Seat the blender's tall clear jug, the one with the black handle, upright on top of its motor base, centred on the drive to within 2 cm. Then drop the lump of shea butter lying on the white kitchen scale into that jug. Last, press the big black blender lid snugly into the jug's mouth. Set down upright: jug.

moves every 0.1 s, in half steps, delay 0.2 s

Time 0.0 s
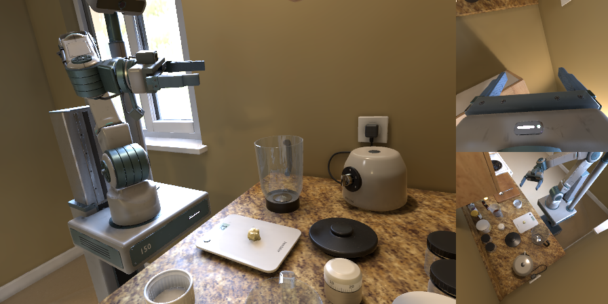C516 R488496396600506498503477597110e391469472

hold
R502502501496500502500
R505504504490498503496
R514510508478494506500
R522516514464492511496
R529522517451488515500
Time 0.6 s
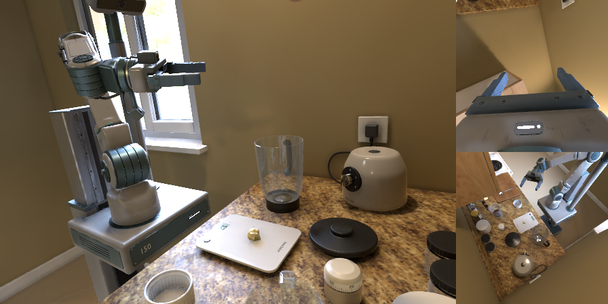C516 R489496396600508499503482598106e391469472

R533526523441486518496
R537530523437482520500
R537530523435480519495
R537530523437476517500
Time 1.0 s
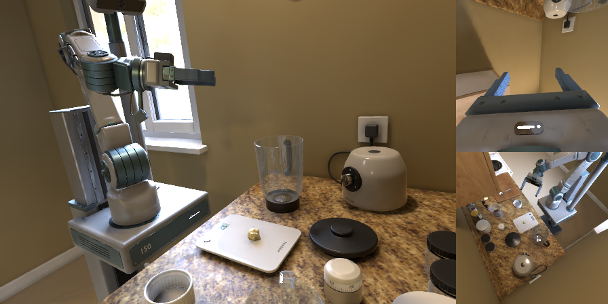C516 R496502401598521503492523597098e393467470

R536530522438476516496
R537528523439474517500
R536528525439470517496
R536530525441468515500
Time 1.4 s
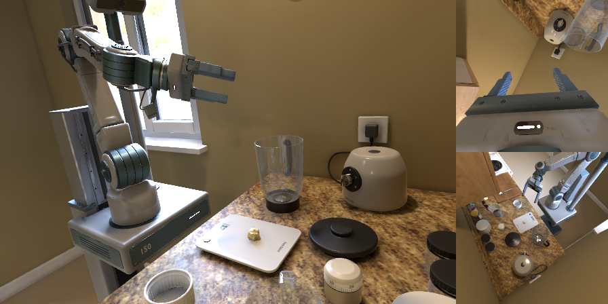C516 R503507405594533506475556579089e394466467

R535530524442466514496
R535528524442464514500
R535528524445462513495
R536530525446460512500
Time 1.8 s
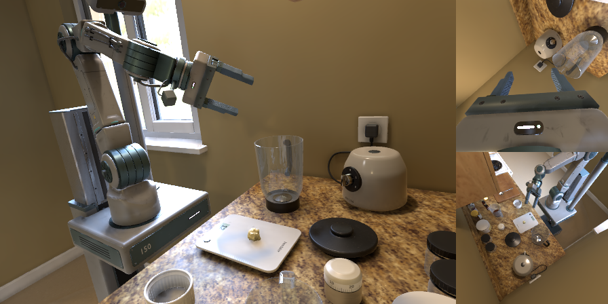C516 R510513410588546510454578542081e397464463

R536528522446458512496
R535528524449456511500
R535528524450454510496
R535528524452452511500
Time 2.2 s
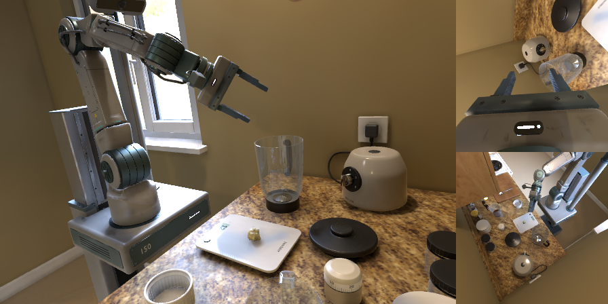C516 R518518415580558514442581495072e402462457

R533528523453452509495
R535528524456450509500
R536530525457446507496
R541532526458444508500
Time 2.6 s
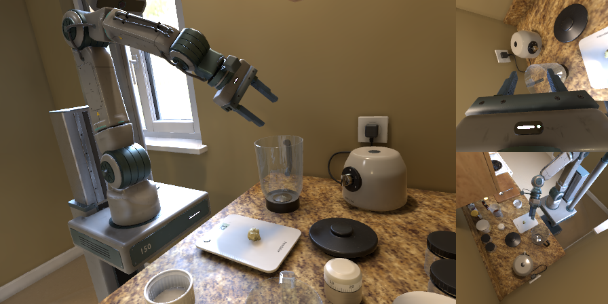C516 R525524420570569517446568450063e409460451

R542536527460444507496
R538536526462444506500
R532534524464442505496
R525532519465440506500
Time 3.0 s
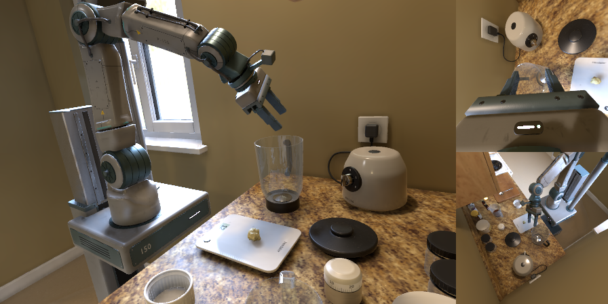C516 R533531425559578520469545416055e419459444

R521530516468440506500
R514526511471440505500
R507520508476442505496
R502516504479450504500
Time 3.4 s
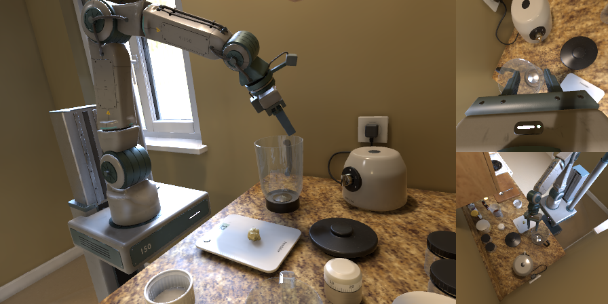C516 R538537429546586523507522403051e430459438

R502514501485460503500
R502510501489470502500
R500508500493480502500
R500504500494490501500
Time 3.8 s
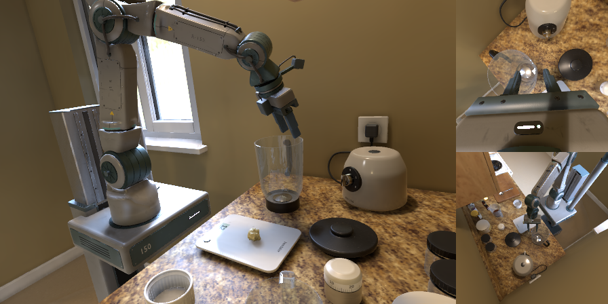C516 R539541430535590524538509408047e436461434

hold
hold
hold
R500502500
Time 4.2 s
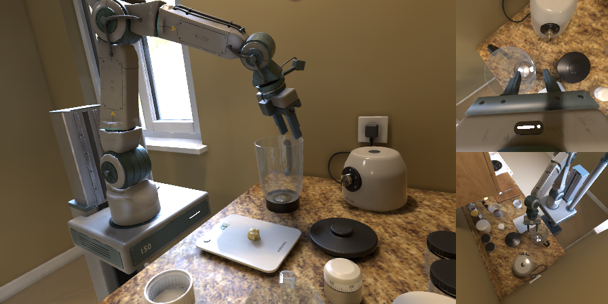C516 R539541430533591523544507411047e438461433

R503508502
R509518504
R515532507
R516546509
R511554508
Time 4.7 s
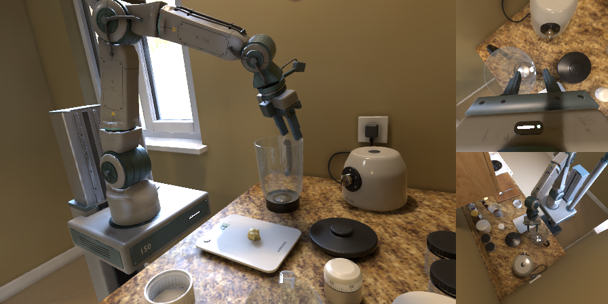C516 R540543430533591523544507411047e439461433

R505554504
R500552500
R500548500
R500538500
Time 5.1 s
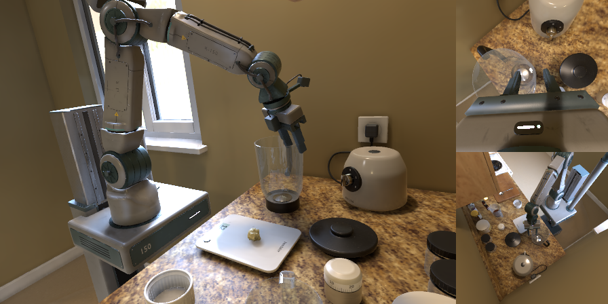C516 R542553432533591523544507411047e444463430

R500524500
R498510499
hold
hold
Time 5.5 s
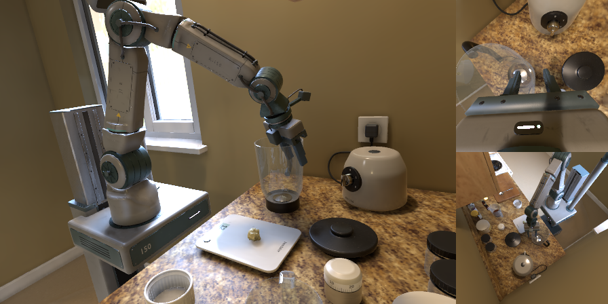C516 R542561431533591523544507410047e448464429

R500500500500500500460
R500500500500500500460
R500500500500500500468
hold
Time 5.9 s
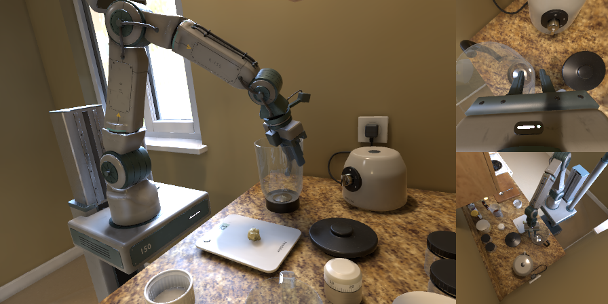C516 R542561431533591523544507410017e448464429

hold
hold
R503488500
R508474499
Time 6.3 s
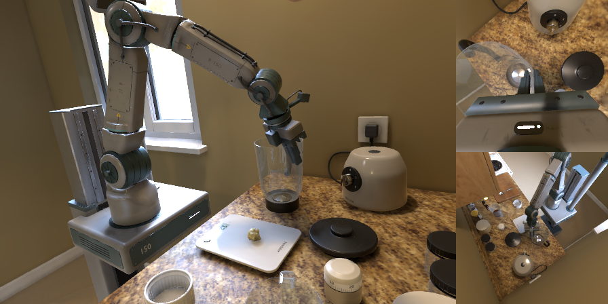C516 R542561431534591522544505410008e448464429

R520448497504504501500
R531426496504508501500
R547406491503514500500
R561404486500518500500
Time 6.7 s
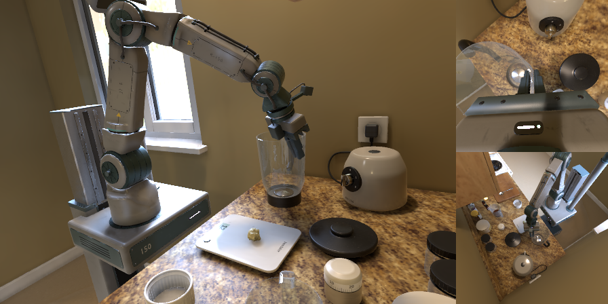C516 R545555431533592522543506410008e447464429

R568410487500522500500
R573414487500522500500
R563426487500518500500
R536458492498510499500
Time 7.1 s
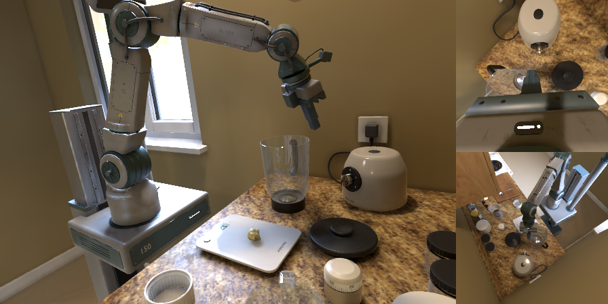C516 R557536429536591519531507405000e450464430

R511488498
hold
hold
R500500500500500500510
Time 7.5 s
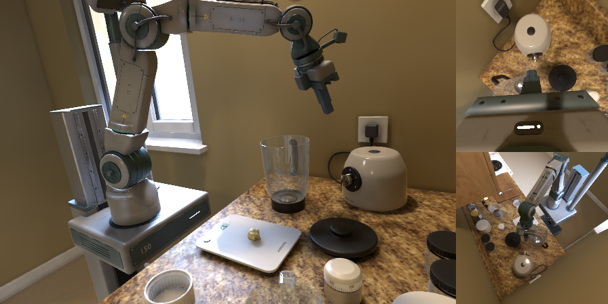C516 R563528428537591516525507403000e455466429

R493504500500498500508
R482508501500498500513
R465518503500494500500
R448528506500492500529
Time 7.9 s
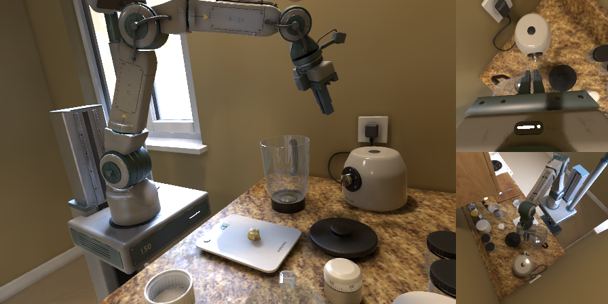C516 R562529428537591516526507404006e455466429

R440536507500490500500
R438540506500490500503
R446540504500492500500
R460536502
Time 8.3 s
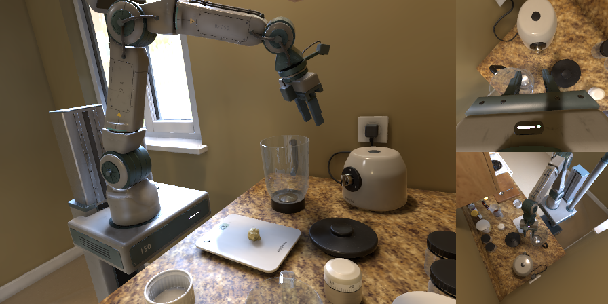C516 R552535429537591518531506405047e447464431

R476524502
R487516500
hold
R497504500
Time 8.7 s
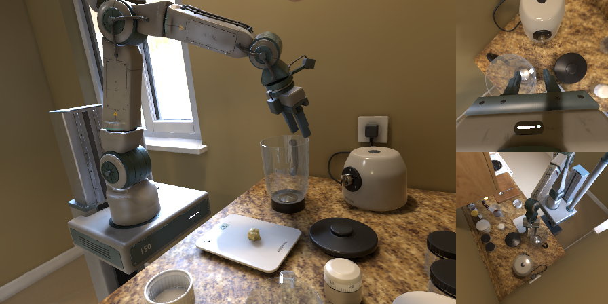C516 R545542429536591519533506406047e442462433

hold
R500500500
hold
hold
hold
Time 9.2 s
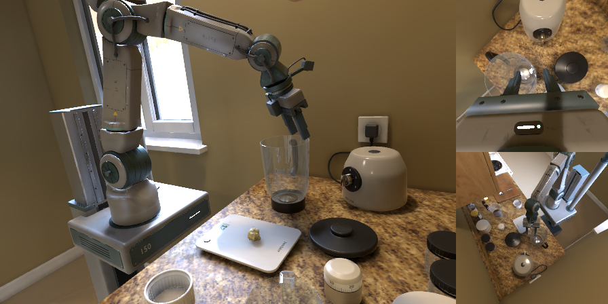C516 R545542429536591519533506406047e442462433

R498508499502498501500
R498518499502496501500
R500534500
R500546500501498498500
R500552500
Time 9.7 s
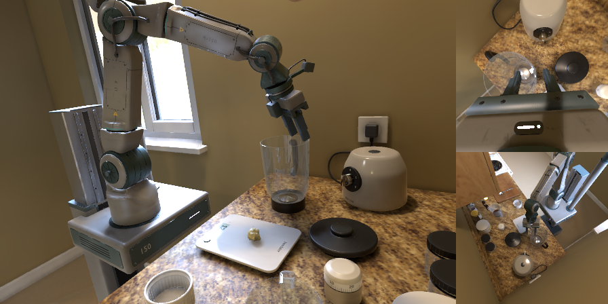C516 R544544429535591520535507406047e443462432

R500552500
R500550500
R499546502
R500532500
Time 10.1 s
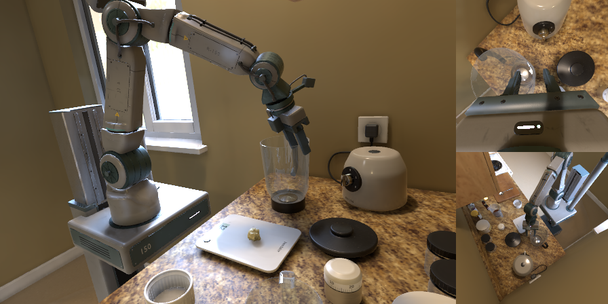C516 R545553429536591521535507407047e446463430

R500520500
R500510500
hold
hold
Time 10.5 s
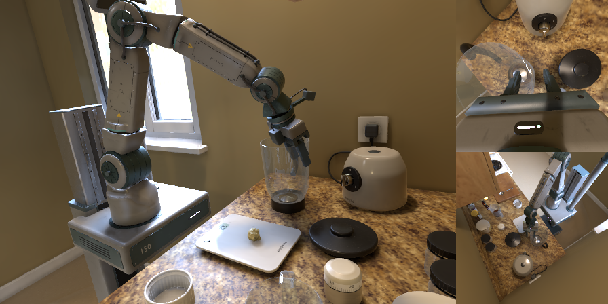C516 R545561429536591521535507407047e449464429

R500498500500500500460
R500498500500500500460
R500500500500500500460
R500500500500500500486
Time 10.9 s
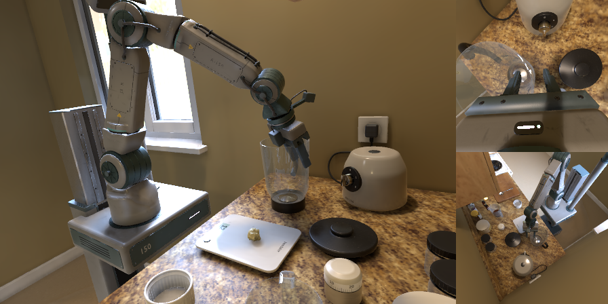C516 R545561429536591521535507407029e449464428

hold
hold
R499500502
hold
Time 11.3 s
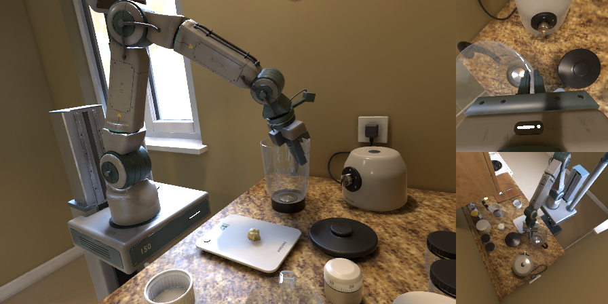C516 R545561429536591519535506407008e449464429

hold
R502488501503500502500
R507474500
R517446498504504501500
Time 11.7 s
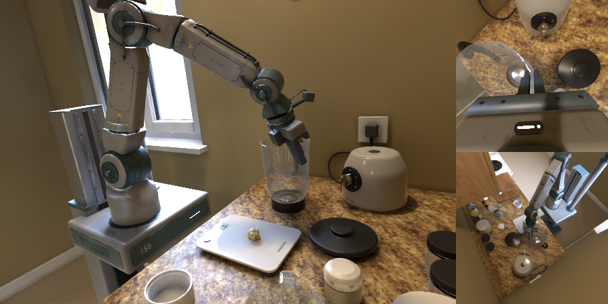C516 R545561429536591519535506407008e449464429

R526422495504508498500
R536398492503512500500
R544390491503514500500
R553388490503518500500
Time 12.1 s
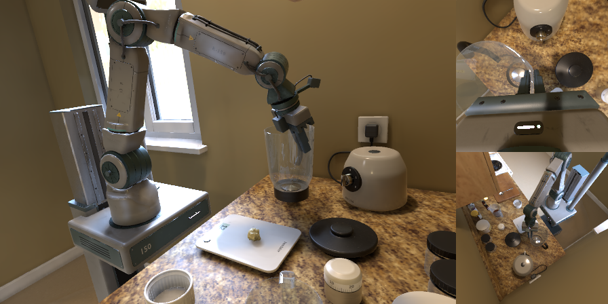C516 R548550428536592518532506406008e448464430

R556392490502518497500
R564398491502520497500
R570408491502520497500
R570432491501526498500
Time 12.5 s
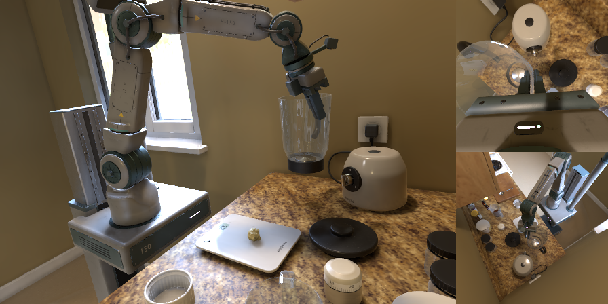C516 R559529426537592514521506402008e450465431

R563454493502532497500
R555474494504538498500
R551484496504538498500
R553494493503540500500
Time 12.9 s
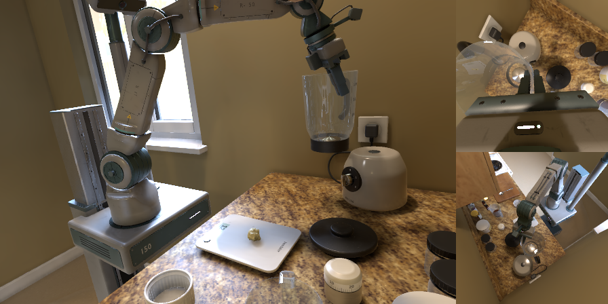C516 R572517424540591505501505400008e461469430

R558498494503540500500
R556502495504536498500
R555506494502532497500
R545508494502524497500
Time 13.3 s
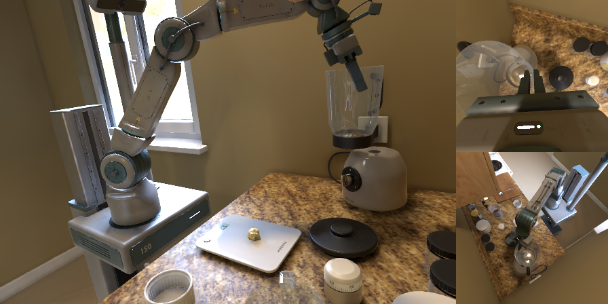C516 R584516423539592494473505404008e473475433

R534510498504516498500
R523512500504508498500
R514510498
R506504499
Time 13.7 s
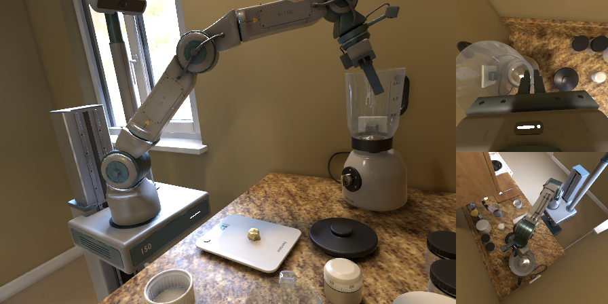C516 R593520422538592488458506409008e484484435

hold
hold
R499494502505500496500
R500494500
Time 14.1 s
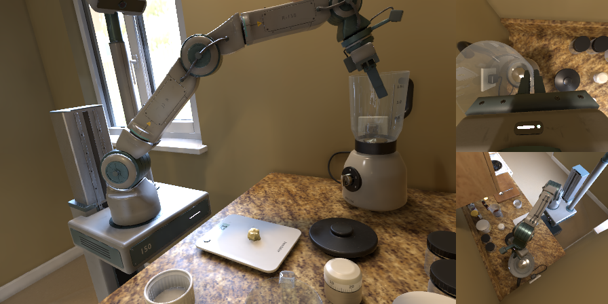C516 R594521422538592488458506410008e486486435

R500496500
R497498500
R498502503
R498502503
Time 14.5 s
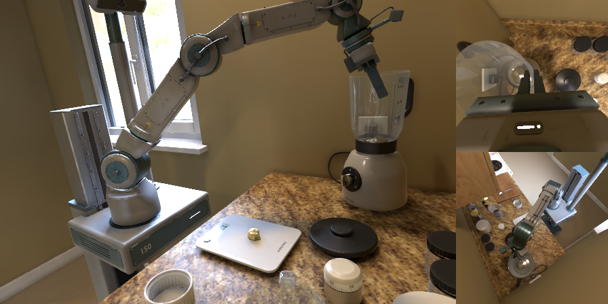C516 R594521422539591489458507410008e486486435

R498504503
R498504503
hold
R499500502
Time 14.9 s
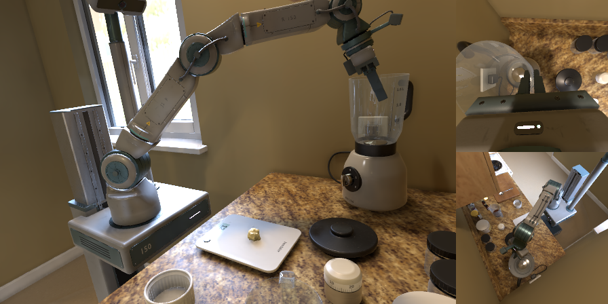C516 R594523422539591489458507410008e485486435

hold
hold
R497496500
hold
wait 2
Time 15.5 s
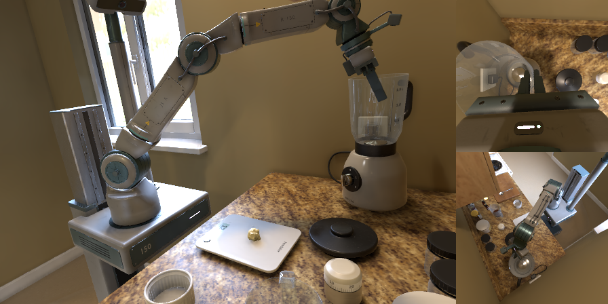C516 R594523422539591489458507410008e485485435

R497494500504500498500
hold
hold
hold
R500494500502500497531
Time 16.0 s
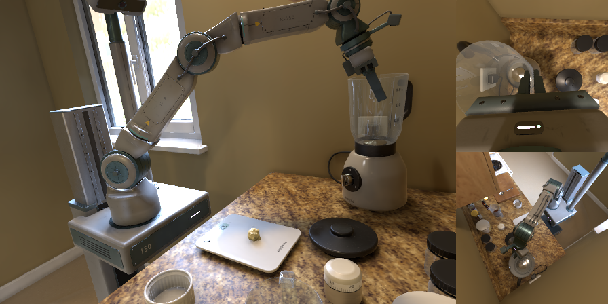C516 R594523422539591489458507410008e484485435

R500498500498500499500
hold
hold
hold
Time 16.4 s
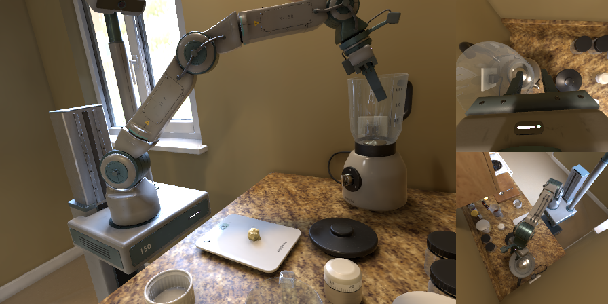C516 R594522422540591488458507410039e484484435

R497496500502500501500
R495488504
R487470507
R476448509
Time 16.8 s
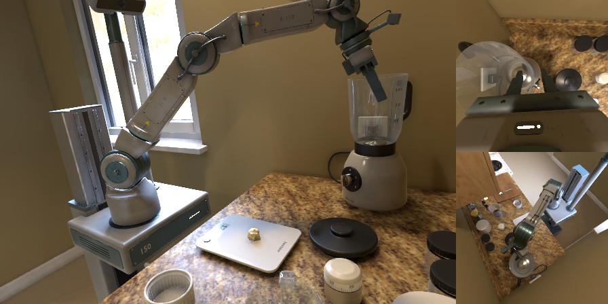C516 R594522422539591489458507410039e485485435

R464430511
R462422511
R450434502
R430458489500500503500
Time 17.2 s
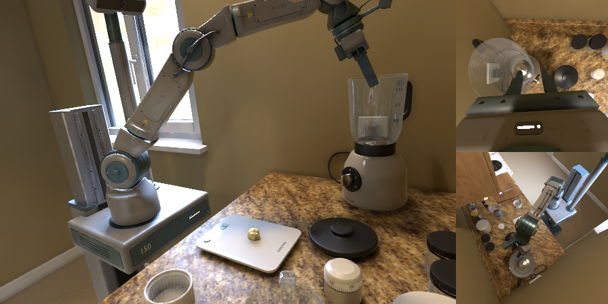C516 R588512424539591489458507410039e482482436

R414494475
R409530468499502504503
R411560468499502504500
R417574470501502506500
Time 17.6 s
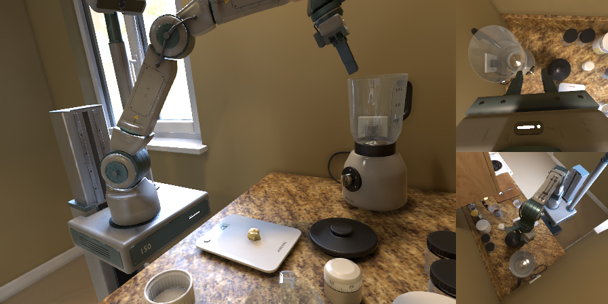C516 R572507421538592488457506410040e464470436

R420578469
R420578469499500504500
R420578469499500504500
R421578472499500504503
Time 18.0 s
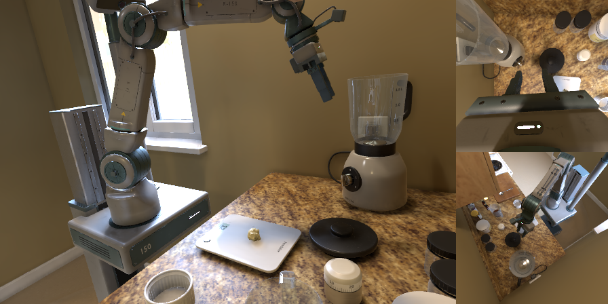C516 R558521415536593488456505410042e452465436

R422580471501502506500
R421580472500502507500
R422578471
R422576471499500504500
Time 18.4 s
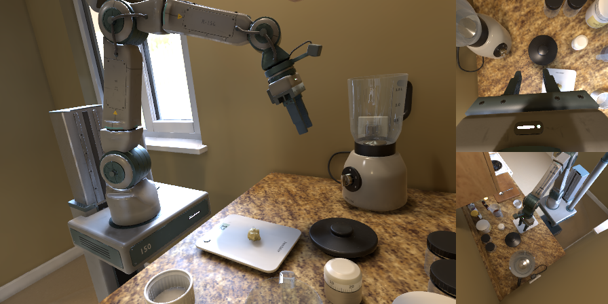C516 R540539409532594487455503411045e439461436

R422578471499500504500
R423578472499500504503
R425580473499502504500
R428580473499502504500
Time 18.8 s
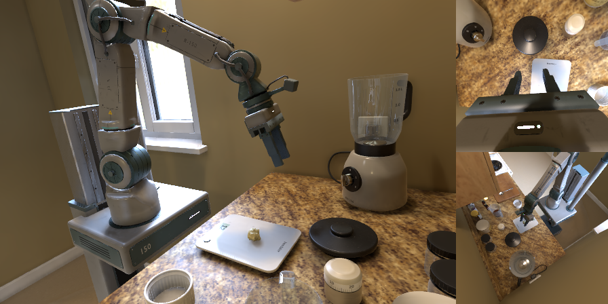C516 R524555403530594487455502410046e433460436

R435580476
R447576480500500503500
R458570486
R470560490
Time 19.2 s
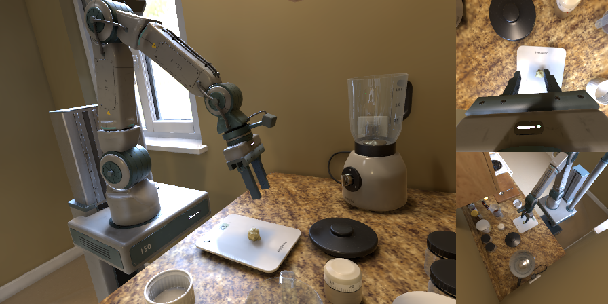C516 R513569398528595486455500411048e433460435

R479546494
R488530496
R496516499
R498506499
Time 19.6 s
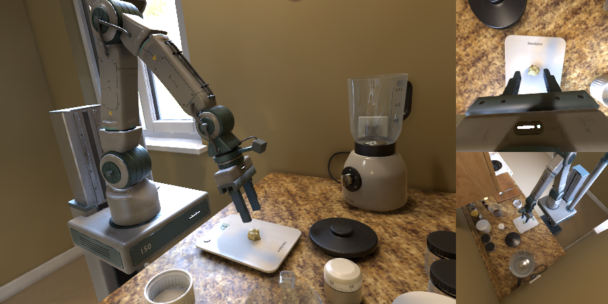C516 R507580396527595486455500411048e437461433

hold
R500500500
hold
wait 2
R500506500
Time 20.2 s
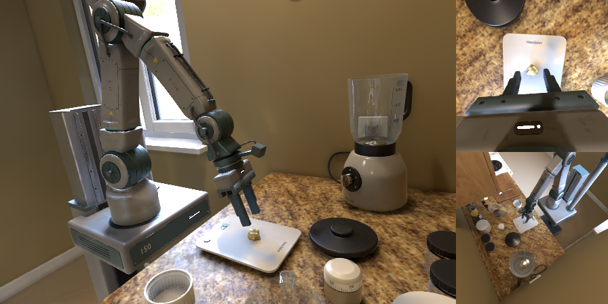C516 R507582396527595486455500411048e439461432

R501514498500500500497
R500526497
R500536497
R498538499
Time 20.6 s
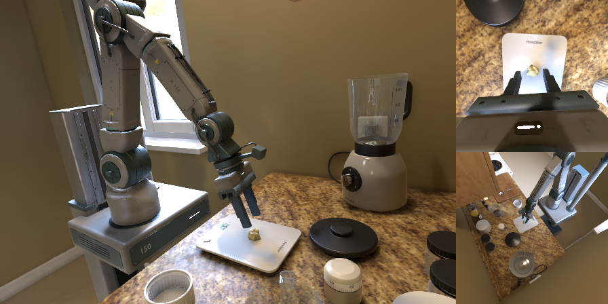C516 R507584396527595486455500411045e440462431

R500534500500500500497
R500524500
R499516502500500500497
R500508500
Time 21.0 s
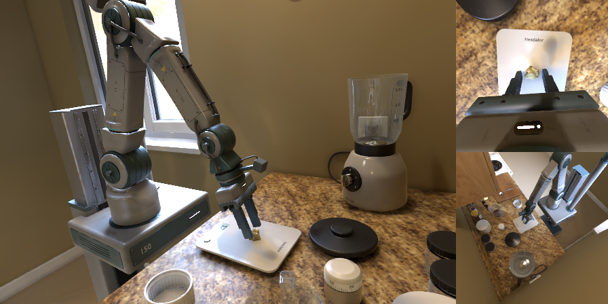C516 R507591396527595486455500411042e446463428

R500504500500500500497
R500500500
R500500500500500500497
hold
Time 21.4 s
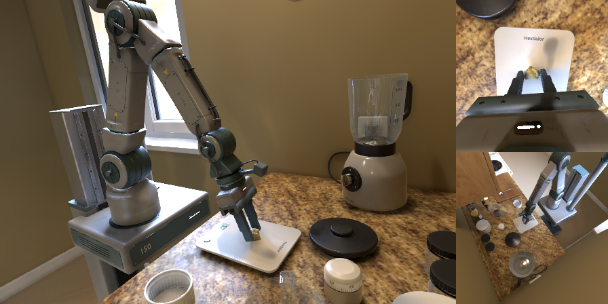C516 R507593396527595486455500411036e448464427

R500500500500500500497
hold
hold
R500488500
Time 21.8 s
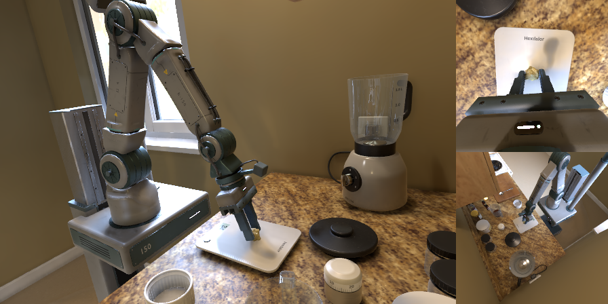C516 R507593396527595486455500411030e448464427

R503474502
R509448504
R520428507
R537412513500496500500
